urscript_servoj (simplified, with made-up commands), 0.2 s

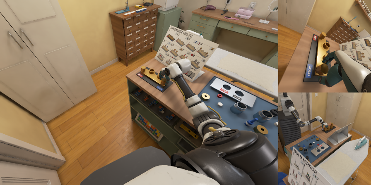R joints 17 36 91 34 -71 2, 519 -449 66, 0 -1 -100, 100 -3 0, 46, tips 15 16 124, 24 77 125, 6 78 125, -10 40 66, -22 39 60. Torso joints 405. Base. Head -25 50. Camera 65 -38 643, 57 -27 -77, -42 -91 0
servoj([0.3042, 0.6365, 1.5922, 0.5969, -1.2407, 0.0401])
rq_move(132)
set_thumb([0.015, 0.016, 0.124])
set_index([0.024, 0.077, 0.125])
set_middle([0.006, 0.078, 0.125])
set_ring([-0.010, 0.040, 0.066])
set_little([-0.022, 0.039, 0.060])
set_torso([0.405])
set_base([0.000, 0.000, 0.0000])
set_head([-0.4366, 0.8733])

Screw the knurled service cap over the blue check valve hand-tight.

servoj([0.3947, 0.7097, 1.4536, 0.9693, -1.2889, -0.4787])
set_middle([0.006, 0.077, 0.125])
set_little([-0.021, 0.039, 0.060])
set_head([-0.4354, 0.8731])
